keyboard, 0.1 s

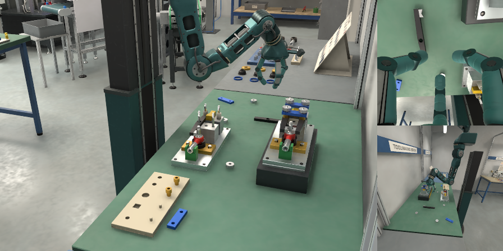R 302 506 1427, 0 100 0, -81 0 -58, 43, tips 0 -30 153, 26 15 152, -26 15 152. Base. Camera 699, -1 43 90, 100 2 0

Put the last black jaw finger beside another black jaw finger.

B 7 0 1.2
